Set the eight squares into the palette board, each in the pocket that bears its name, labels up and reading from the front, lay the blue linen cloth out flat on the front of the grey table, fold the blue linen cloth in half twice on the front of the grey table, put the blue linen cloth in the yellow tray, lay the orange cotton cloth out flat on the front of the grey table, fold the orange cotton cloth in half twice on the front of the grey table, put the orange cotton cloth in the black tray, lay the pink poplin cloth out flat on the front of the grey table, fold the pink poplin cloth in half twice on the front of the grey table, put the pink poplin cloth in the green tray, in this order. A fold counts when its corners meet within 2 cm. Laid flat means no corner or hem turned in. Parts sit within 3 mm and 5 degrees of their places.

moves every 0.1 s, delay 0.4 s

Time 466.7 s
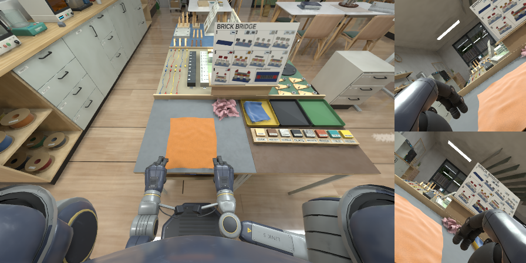C555 R519645304500573568500432573030t515525624i524570625m506569625r490540566l479539559e594617228 L461645304500573568500568427029t515475624i524431625m506431625r490460566l479461560e458596179 E500554

R500520499m500503500 L499520501
R500520499 L499521502
R499520500 L499521501
R499519500 L500520501
R499518501 L500519500
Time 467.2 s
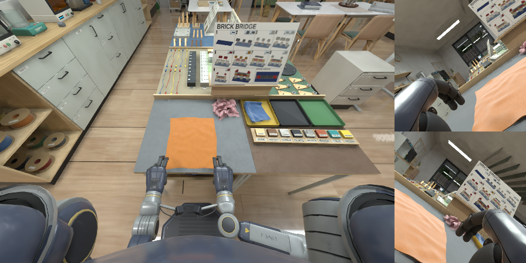C555 R519651304500573568500432573063t515508625i524586625m506586625r490540566l479539559e594618228 L461650304500573568500568427063t514492624i524414625m506414625r490460566l479461560e458598180 E500554

R500517501 L500517499
R500512501 L500513499
R499507501 L500508499
R499503500
hold
